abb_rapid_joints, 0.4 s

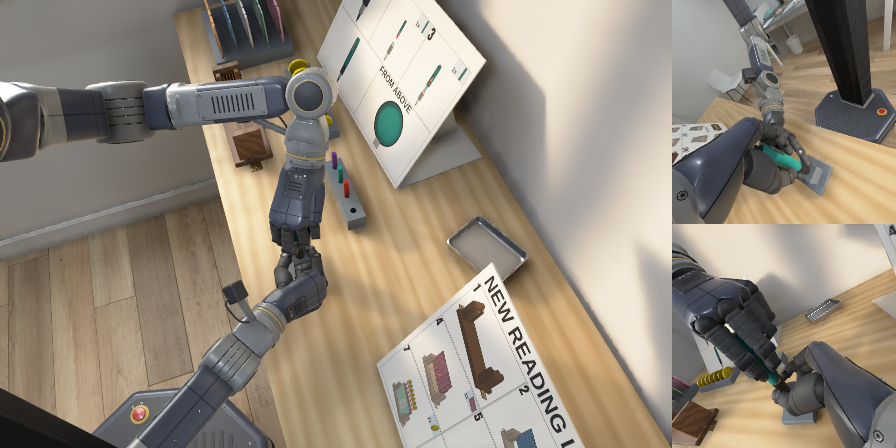R joints -31 16 -28 58 31 2 55, 404 269 848, -7 94 -34, 100 7 0, 4, tips 16 33 125, 16 59 126, 6 45 62, -10 43 56, -22 42 51. L joints 64 48 -71 79 82 -104 -98, 402 270 903, 0 0 -100, 35 94 0, 17, tips 15 -30 125, 24 -62 126, 6 -63 126, -10 -41 66, -21 -39 60. Torso joints 650. Base. Camera 484 -205 1666, -1 54 -84, 100 -7 -6
T_ROB_R: MoveAbsJ [-31.4,16.3,-28.0,57.8,31.1,1.7,54.7], vmax, fine, tool0;
T_ROB_R: g_MoveTo 4.0;
T_ROB_R: Set_thumb [16.0,33.1,124.6];
T_ROB_R: Set_index [16.4,59.0,125.5];
T_ROB_R: Set_middle [6.4,45.1,62.2];
T_ROB_R: Set_ring [-9.7,43.0,56.1];
T_ROB_R: Set_little [-21.6,41.6,51.2];
T_ROB_L: MoveAbsJ [63.6,48.0,-71.4,79.0,82.0,-103.7,-98.4], vmax, fine, tool0;
T_ROB_L: g_MoveTo 17.2;
T_ROB_L: Set_thumb [15.2,-29.9,124.6];
T_ROB_L: Set_index [23.7,-61.7,125.6];
T_ROB_L: Set_middle [6.3,-62.6,125.7];
T_ROB_L: Set_ring [-9.7,-40.7,66.4];
T_ROB_L: Set_little [-21.4,-39.0,59.5];
Set_torso [650.4];
Set_base [0.0,0.0,0.0];

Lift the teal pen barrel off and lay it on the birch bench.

T_ROB_R: MoveAbsJ [-31.4,16.3,-28.0,57.9,31.1,1.7,54.7], vmax, fine, tool0;
T_ROB_R: g_MoveTo 0.0;
T_ROB_R: Set_thumb [17.9,50.4,119.1];
T_ROB_R: Set_index [18.8,41.5,118.9];
T_ROB_R: Set_middle [6.3,45.1,62.0];
T_ROB_R: Set_ring [-10.2,42.8,55.4];
T_ROB_R: Set_little [-21.7,42.1,50.7];
T_ROB_L: MoveAbsJ [63.5,48.0,-71.3,78.9,82.0,-103.8,-98.4], vmax, fine, tool0;
T_ROB_L: g_MoveTo 0.0;
T_ROB_L: Set_thumb [15.8,-39.7,122.2];
T_ROB_L: Set_index [22.7,-55.3,123.9];
T_ROB_L: Set_middle [6.3,-56.3,123.5];
T_ROB_L: Set_ring [-9.7,-40.7,63.9];
T_ROB_L: Set_little [-20.9,-39.0,57.5];
Set_base [-0.1,0.0,0.0];
